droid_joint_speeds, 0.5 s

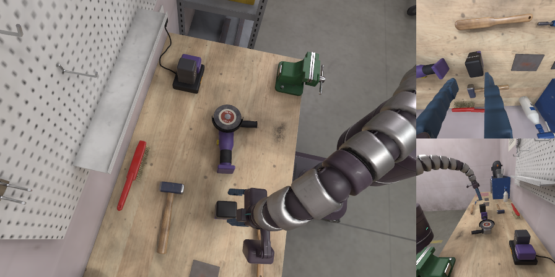R joints -3 20 -28 7 15 23 42, 581 439 187, 25 5 -97, -17 99 0, 76. Torso joints 356. Camera 679 521 1074, 4 -35 -94, -98 -22 4

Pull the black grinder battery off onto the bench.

[0.00, 0.00, 0.00, 0.00, 0.01, 0.00, -0.01, 0.35, 0.000]
